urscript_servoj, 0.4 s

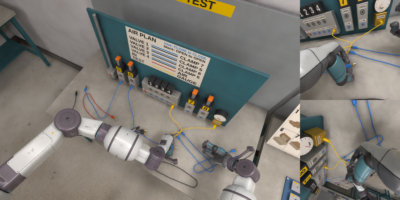R joints 92 60 -57 65 124 -80 97, 832 -434 931, 20 98 -4, 1 -4 -100, 9, tips 24 37 133, 26 79 136, 9 55 93. L joints 113 0 -102 84 40 -77 122, 768 -294 800, 13 -29 -95, -94 -35 -2, 9, tips 24 -37 133, 26 -80 135, 9 -54 92. Torso joints 377. Base. Camera 468 -347 1949, 40 25 -88, 49 -87 -3
servoj([1.6006, 1.0456, -0.9889, 1.1281, 2.1669, -1.3987, 1.6981]) # right
rq_move(236) # right
set_thumb([0.024, 0.037, 0.133]) # right
set_index([0.026, 0.079, 0.136]) # right
set_middle([0.009, 0.055, 0.093]) # right
servoj([1.9715, -0.0037, -1.7769, 1.4605, 0.6951, -1.3378, 2.1344]) # left
rq_move(235) # left
set_thumb([0.024, -0.037, 0.133]) # left
set_index([0.026, -0.080, 0.135]) # left
set_middle([0.009, -0.054, 0.092]) # left
set_torso([0.377])
set_base([0.000, 0.000, 0.0000])

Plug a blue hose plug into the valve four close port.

servoj([1.6015, 1.0456, -0.9890, 1.1291, 2.1664, -1.3986, 1.6993]) # right
set_index([0.026, 0.080, 0.135]) # right
servoj([1.9622, -0.0275, -1.7670, 1.4368, 0.7003, -1.4307, 2.2044]) # left
set_base([0.000, 0.000, 0.0002])
